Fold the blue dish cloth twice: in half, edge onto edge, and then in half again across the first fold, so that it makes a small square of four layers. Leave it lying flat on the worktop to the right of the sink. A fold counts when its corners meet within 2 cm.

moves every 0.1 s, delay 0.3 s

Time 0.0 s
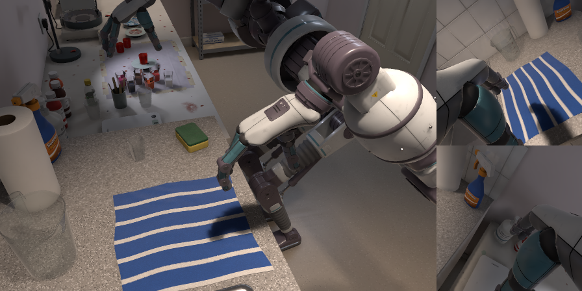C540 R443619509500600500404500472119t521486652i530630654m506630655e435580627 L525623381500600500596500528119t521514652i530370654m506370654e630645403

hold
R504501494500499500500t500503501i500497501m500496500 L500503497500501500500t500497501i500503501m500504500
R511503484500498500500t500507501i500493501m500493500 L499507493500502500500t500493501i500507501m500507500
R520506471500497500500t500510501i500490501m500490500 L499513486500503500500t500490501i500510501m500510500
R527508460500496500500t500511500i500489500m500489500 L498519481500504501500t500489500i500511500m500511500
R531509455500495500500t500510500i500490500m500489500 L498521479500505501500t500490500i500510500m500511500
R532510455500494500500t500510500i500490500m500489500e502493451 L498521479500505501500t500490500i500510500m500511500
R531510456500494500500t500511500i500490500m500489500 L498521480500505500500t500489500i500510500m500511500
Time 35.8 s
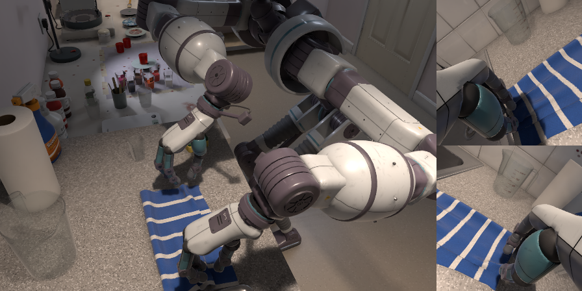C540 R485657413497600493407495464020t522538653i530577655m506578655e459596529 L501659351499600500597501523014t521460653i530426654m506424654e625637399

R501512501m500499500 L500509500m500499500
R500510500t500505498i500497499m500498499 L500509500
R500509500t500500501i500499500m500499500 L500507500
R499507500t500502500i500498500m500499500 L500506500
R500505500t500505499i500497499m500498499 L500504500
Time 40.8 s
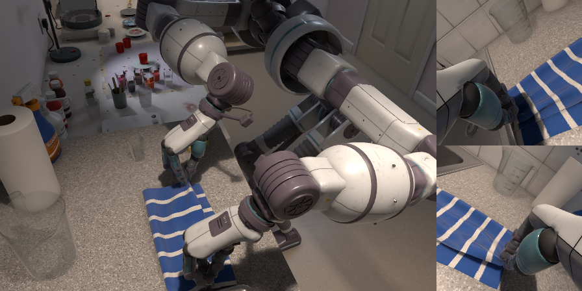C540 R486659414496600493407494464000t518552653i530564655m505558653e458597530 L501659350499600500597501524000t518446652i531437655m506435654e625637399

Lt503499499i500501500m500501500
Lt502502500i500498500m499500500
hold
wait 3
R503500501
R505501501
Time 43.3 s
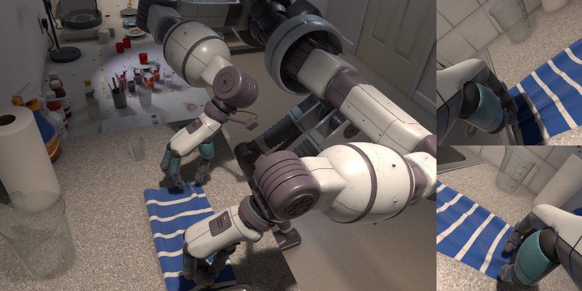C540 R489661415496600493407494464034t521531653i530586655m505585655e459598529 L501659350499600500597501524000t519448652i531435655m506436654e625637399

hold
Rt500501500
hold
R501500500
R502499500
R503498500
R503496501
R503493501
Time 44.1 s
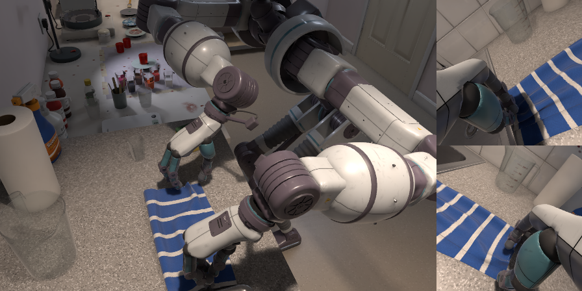C540 R489661415496600493407494464044t521526653i530590655m506590654e459598529 L501659350499600500597501524000t519448652i531435655m506436654e625637399

R503490501
R503487501
R503485501
R502485500
R501490500
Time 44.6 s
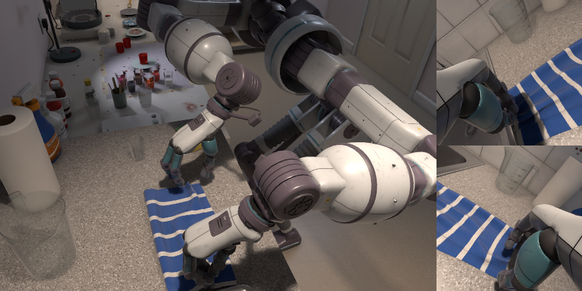C540 R490658415496600493407494464044t521526653i530590655m506590654e459596529 L501659350499600500597501524000t519448652i531435655m506436654e625637399

hold
Li500501500
hold
R500498501t500498500i500502500m500502500 L500499500500499500500
R498487505500501500500t500495500i500505500m500505500e503482505 L500496501500495500500t501507501i501493501m499493501e502496501
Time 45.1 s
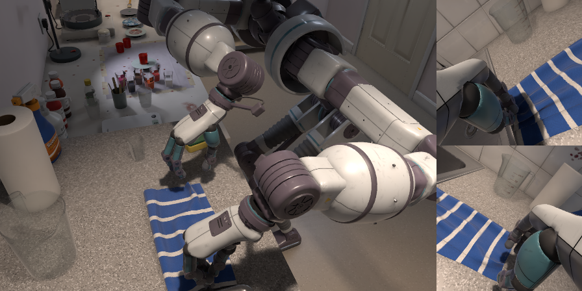C540 R491653415496600493407494464044t521526653i530590655m506590654e460593529 L501659350499600500597501524000t519448652i531435655m506436654e625637399

R497474510t500493500i500507500m500507500e503470511 L499493503500491500500t501523502i500478502m499479502
R495463520501501499500e499466519 L499489505500486500500t501528502i501466502m500469501
R492459529502501499500e497460528 L498486506500483500500t500528500i499477500m500475500
R488463537502502499500e492463535 L497487508500482500500t500517499i499486498m501485498
R487470544502502499500e486473539 L496488510499482500500i498496498
R486479549502502498500 L496491511499481500500t501503500
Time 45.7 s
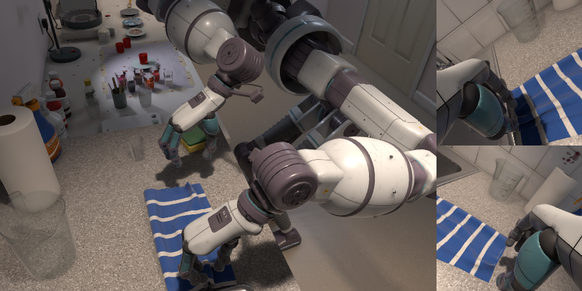C540 R490644420496600493406494465056t521520653i530596655m506596654e460583534 L501656351499600500593501536028t520465654i532416657m505418656e625636399

R485484551502502498500e481486544 L495493512500481500500t501500500m500499500
R485486551e485482546 L494496513500482500500
R485486551503502499500e486484547 L494499514500482499500
R485486552e486489547 L494502515500482499500
R485487551503502498500 L494504514500481499500
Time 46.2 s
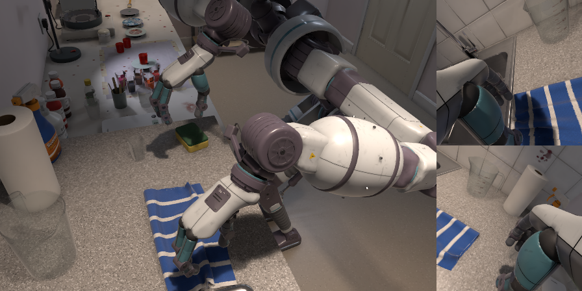C540 R483629442498600495405497468058t521519653i530597655m506597654e453570554 L499651356498600500576501565059t521482653i530403655m506403654e625635398

R486488546 L493504514500481499500
R488490538502501499500 L493504514500482499500
R492493529502501499500 L494504514500482499500
R494495520 L495504513500482499500
R496498510 L494504513500482500500
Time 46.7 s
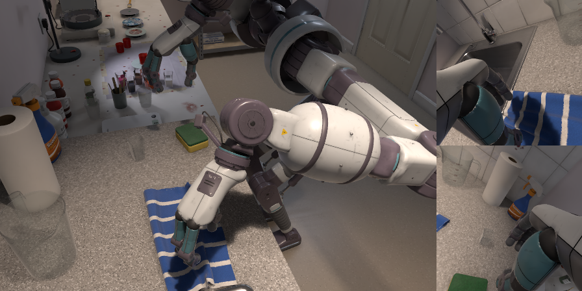C540 R476622468499600498405499470058t521519653i530597655m506597654e445565578 L496651363499600499550501586058t521482653i530402655m506403654e619632396

L493504514500482499500
R500500500 L493504514500481499500
L494505514500481499500
L494504514500482499500
L494503514500483499500
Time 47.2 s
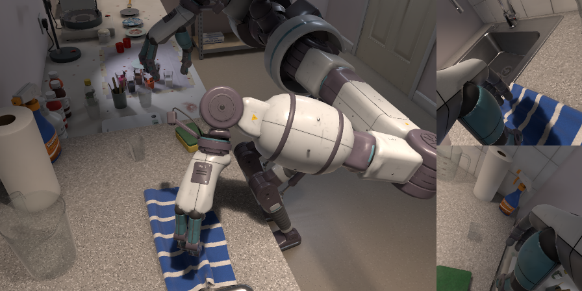C540 R473620478500600499404500471058t521519653i530597655m506597654e443565587 L493653370499600499519501598058t521482653i530402655m506403654e610628392

L495503510500488499500
L497502505500494499500
L499501502501497499500
L500501502501497499500
L499501502500497500500
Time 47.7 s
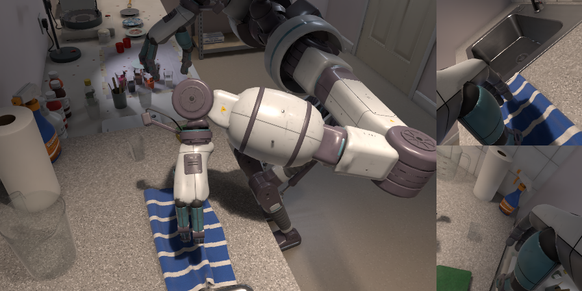C540 R473620478500600500404500471058t521519653i530597655m506597654e443564587 L490655377499600498489502599058t521482653i530402655m506403654e599624389

L498501503500497500500
L498501503500497500500
L498501503500497500500
L499500503500497500500e495496499
Re501499500 L500500502500496500500e496492500
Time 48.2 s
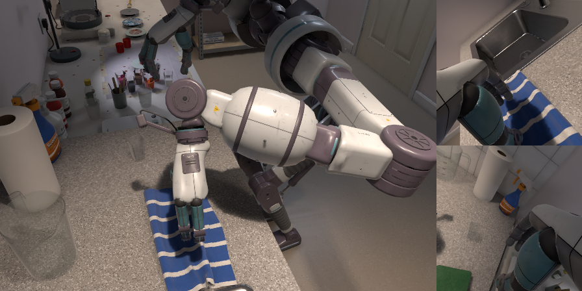C540 R473620478500600500404500471058t521519653i530597655m506597654e443564587 L489656378500600499483501599058t521482653i530402655m506403654e596623389

Re501499500 L498500503e496489500
L496501504500497500500e495487501
L496500504500496500500e494482501
Re501499500 L498499504500495500500e495478501
L501499502500495500500e499477502
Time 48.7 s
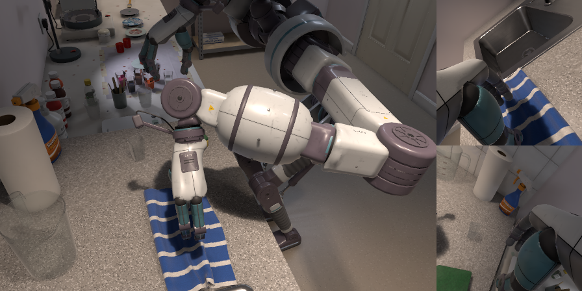C540 R473620478500600500404500471058t521519653i530597655m506597654e443564587 L488656379500600499478501598058t521482653i530402655m506403654e594621388

L504499500500494499500e500477502
Le501480502
hold
L502499499500499500500
R500500500
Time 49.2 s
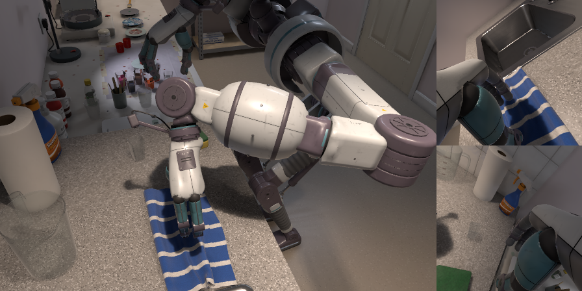C540 R473620478500600500404500471058t521519653i530597655m506597654e444564587 L487656381500600499474501596058t521482653i530402655m506403654e592615388

hold
L498503500
L496510500
L495517500
L496522499
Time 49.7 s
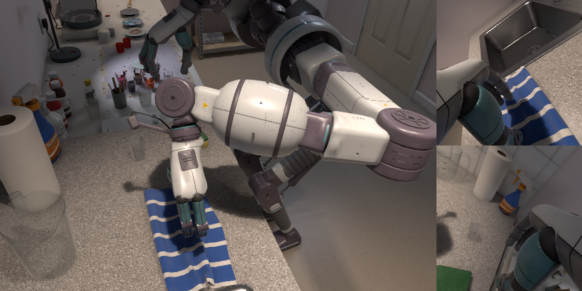C540 R473620478500600500404500471058t521519653i530597655m506597654e443564587 L488656380500600499471501596058t521482653i530402655m506403654e593612389

L497523499
L499519500
L500513500
hold
hold
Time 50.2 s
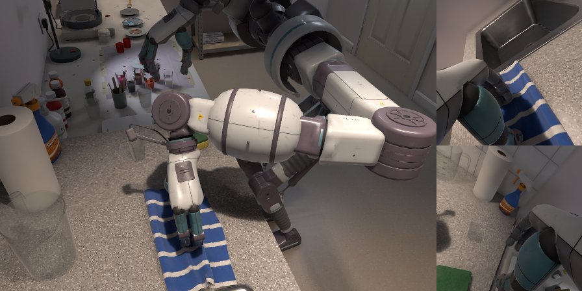C540 R473620478500600500404500471058t521519653i530597655m506597654e443564587 L486665380501600499471501596058t521482653i530402655m506403654e591612389

hold
Lt501498500i500503499m500502500
L500505500t501495500i500505499m500505500
Li500505500
Li500504500m500505500
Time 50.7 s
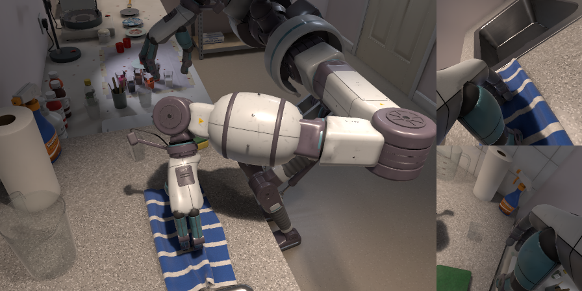C540 R473620478500600500404500471058t521519653i530597655m506597654e443564587 L486667380500600499471501596058t521481653i530402655m506403654e591612389

Lt500496500i500504500m500504500
Li500504500m500504500
Lt500496500i500504500m500504500
Lt501496500i500504500m500504500
Lt501495500i500504500m500504500
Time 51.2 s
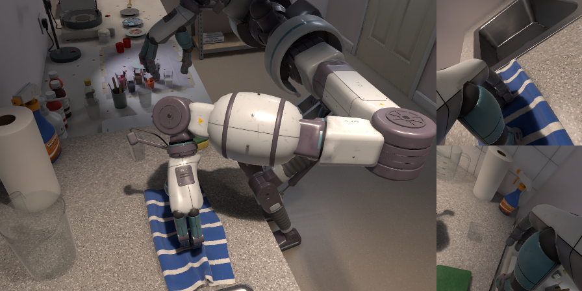C540 R473620478500600500404500471058t521519653i530597655m506597654e443564587 L486667380500600499471501596050t521479653i530407654m506408654e591612389

Li500504500m500504500
Lt501495500i500503500m500504500
Li500504500m500504500
Lt500495500m500504500
Li500503500m500504500
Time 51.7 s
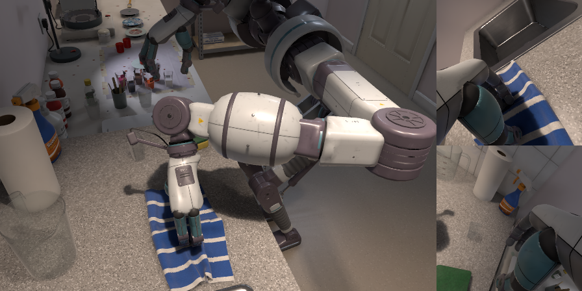C540 R473620478500600500404500471058t521519653i530597655m506597654e443564587 L486667380500600500471500596042t521476653i530413654m506414654e591612389

Lt500495500i500504500m500504500
Lt501495500m500504500
L501504499t501495500i500504500m500504500
Lt501495500i500504500m500504500
Lt501495500m500504500
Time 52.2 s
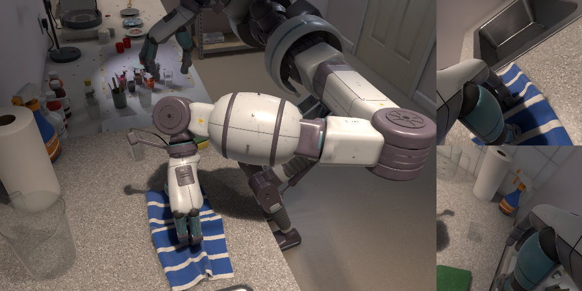C540 R473620478500600500404500471058t521519653i530597655m506597654e443564587 L486667380500600500471500596033t521473653i530417654m506420654e591612389

Lt500495500i500504500m500504500
L500504499t500494500i500504500m500504500
Lt500494500m500504500
Lt501494500i500504500m500504500
Lt501494500i500504500m500504500
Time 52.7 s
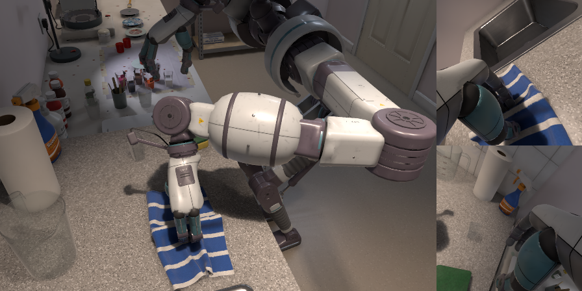C540 R473620478500600500404500471058t521519653i530597655m506597654e443564587 L486667380500600500471500596023t521468653i530423654m506426654e592613389

Lt501494500i500504500m500504500
Lt500494500i500504500m500504500
Lt500494500i500504500m500504500
Lt500494500i500504500m500504500
Lt501494500i500505500m500505500
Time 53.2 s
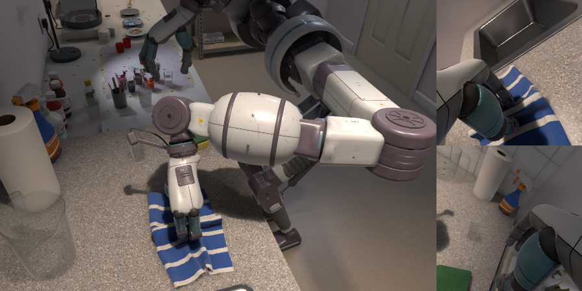C540 R473620478500600500404500471058t521519653i530597655m506597654e443564587 L486667380500600500471500596010t521460653i530428654m506432654e591612389

Lt501493500i500505500
Lt501493499i500505500
Lt501497499i500506499
Lt502485496i499508497m500505498
Lt503473490i499515493m500509495
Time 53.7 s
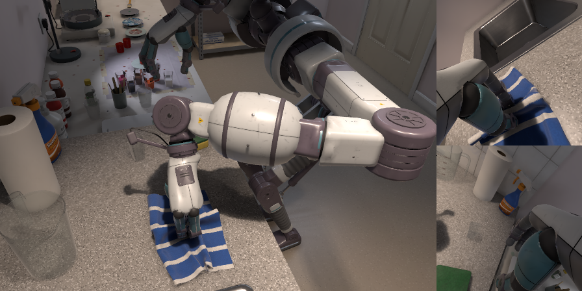C540 R473620478500600500404500471058t521519653i530597655m506597654e443564587 L486666380500600499471501596000t521455654i530434655m506437655e591612389

Lt505462484i499522489m501512493
hold
hold
hold
hold
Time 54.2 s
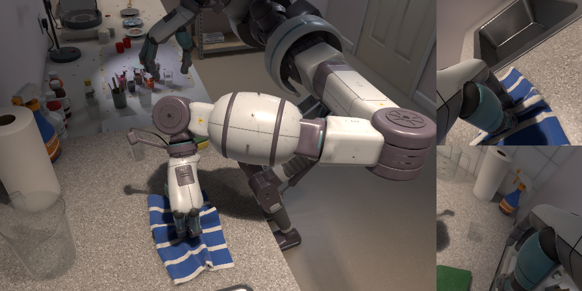C540 R473620478500600500404500471058t521519653i530597655m506597654e443564587 L486666380500600499471501596000t521454654i529435655m505439654e591612389

L501504499
L501503499
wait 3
L500502499
hold
hold
L501502500
hold
hold
L500495501
L499488504
L498478507
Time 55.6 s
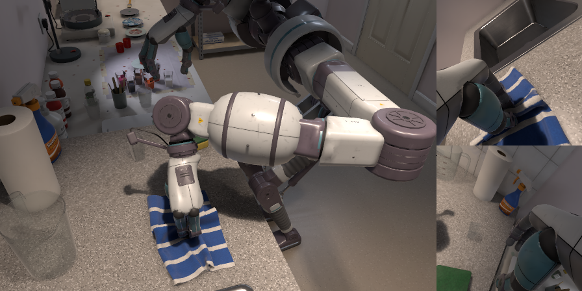C540 R473620478500600500404500471058t521519653i530597655m506597654e443564587 L486666380500600499471501596000t520453654i528435655m506439654e591612389

L497471512
L494464519e491468504
L492462526e488449509
L490463531e487432516
L490465534e486425523
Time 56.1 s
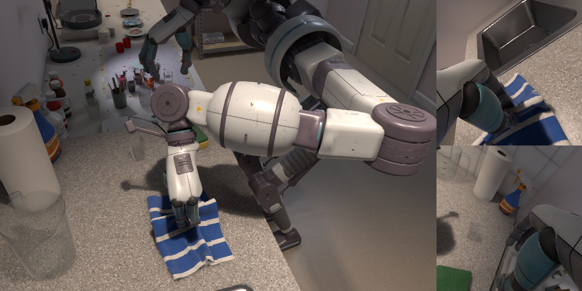C540 R473620478500600500404500471058t521519653i530597655m506597654e443564587 L486659383500600499471501596000t520453654i528435655m506439654e590608389

L490467536e486421531
L490468535e486423537
L490471531e488437535
L492475527e490452531
L494482520e493464526
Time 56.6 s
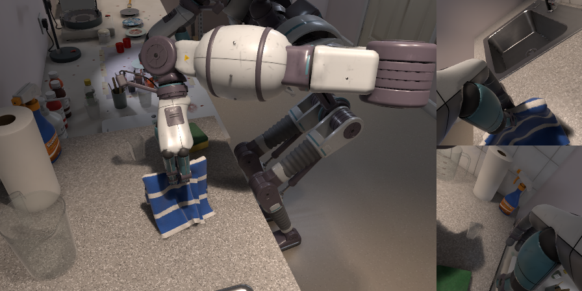C540 R473620478500600500404500471058t521519653i530597655m506597654e444564587 L481640399501600499471502596000t520453654i528435655m506439654e583574398

L496487513e496476518
L497493507
hold
hold
hold
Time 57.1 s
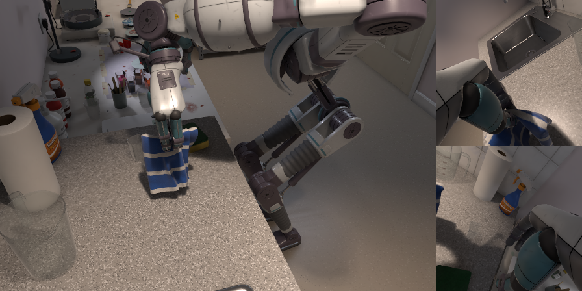C540 R473620478500600500404500471058t521519653i530597655m506597654e443564587 L477629411501600499471501596000t520453654i528435655m506439654e578550414

hold
hold
hold
hold
hold
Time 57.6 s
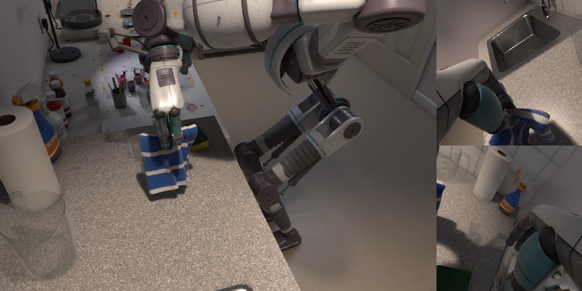C540 R473620478500600500404500471058t521519653i530597655m506597654e443564587 L477628412501600499471501596000t520453654i528435655m506439654e577549414

hold
hold
hold
hold
hold
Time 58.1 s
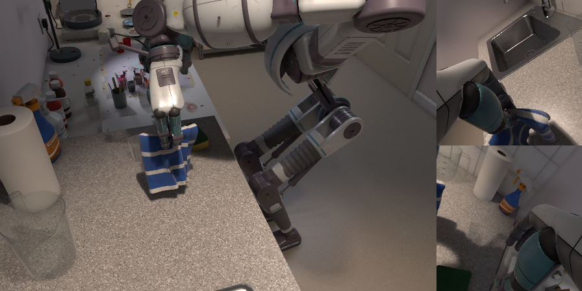C540 R473620478500600500404500471058t521519653i530597655m506597654e443564588 L477628412501600499471501596000t520453654i528435655m506439654e577549414

hold
hold
hold
hold
hold
